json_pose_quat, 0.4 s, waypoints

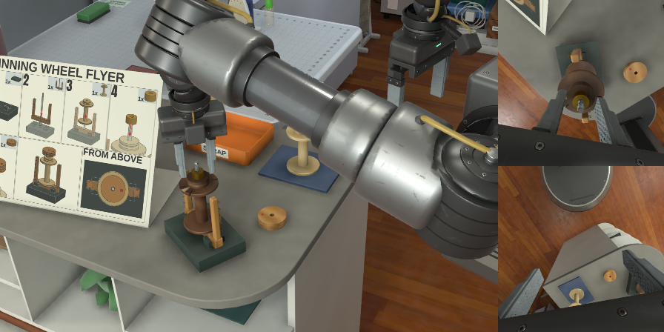R 315 -38 329, 0 0 -100, 0 100 0, 110. L 617 171 177, 0 0 -100, -57 -82 0, 40. Camera -179 813 898, 59 -57 -58, -72 -70 -4
{"right": {"position": [0.315, -0.038, 0.329], "rotation": [0.000, 0.000, -1.000, 0.000], "gripper": 0.110}, "left": {"position": [0.617, 0.171, 0.177], "rotation": [0.001, -0.954, 0.299, -0.001], "gripper": 0.040}}

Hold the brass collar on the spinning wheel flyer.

{"right": {"position": [0.314, -0.038, 0.329]}, "left": {"position": [0.616, 0.172, 0.173], "gripper": 0.000}}
